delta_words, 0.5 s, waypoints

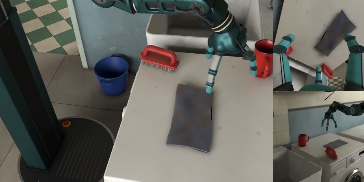R 210 625 696, 5 100 0, -99 5 15, 148, tips 0 -81 153, 73 42 152, -73 42 152. Camera 807, -5 70 71, 100 7 0

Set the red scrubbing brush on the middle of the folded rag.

R left 32 down 8 away 43 ccw 12 close 28t500513500i485491500m515491500
